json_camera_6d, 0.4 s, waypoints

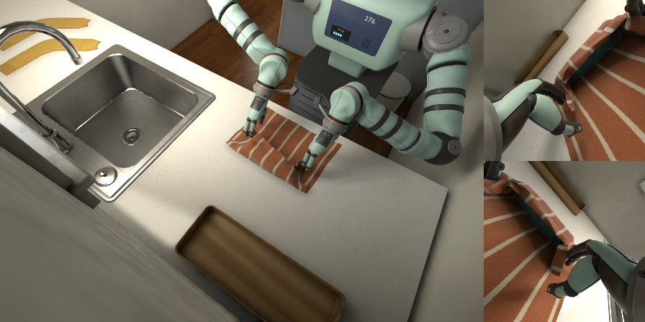R 45 -107 832, 0 49 87, -58 71 -39, 48, tips 12 9 104, 18 70 105, 3 70 105. L 208 -7 773, 0 49 87, 58 -71 39, 48, tips 13 -9 104, 18 -70 105, 3 -70 105. Base. Camera 1606, 0 -50 -87
{"right": {"position": [0.045, -0.107, 0.832], "rotation": [0.813, 0.507, -0.287, -0.582, 0.711, -0.395], "gripper": 0.048, "thumb": [0.012, 0.009, 0.104], "index": [0.018, 0.070, 0.105], "middle": [0.003, 0.070, 0.105]}, "left": {"position": [0.208, -0.007, 0.773], "rotation": [-0.814, -0.505, 0.287, 0.581, -0.712, 0.395], "gripper": 0.048, "thumb": [0.013, -0.009, 0.104], "index": [0.018, -0.070, 0.105], "middle": [0.003, -0.070, 0.105]}, "base": [0.000, 0.000, 0.000]}

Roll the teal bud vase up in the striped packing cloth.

{"right": {"position": [0.074, -0.146, 0.848], "rotation": [0.813, 0.507, -0.287, -0.582, 0.698, -0.418], "gripper": 0.048, "thumb": [0.012, 0.009, 0.104], "index": [0.018, 0.069, 0.105], "middle": [0.003, 0.070, 0.106]}, "left": {"position": [0.237, -0.045, 0.789], "rotation": [-0.814, -0.503, 0.290, 0.581, -0.696, 0.422], "gripper": 0.048, "thumb": [0.013, -0.008, 0.104], "index": [0.018, -0.070, 0.105], "middle": [0.003, -0.070, 0.105]}, "base": [0.000, 0.000, 0.000]}
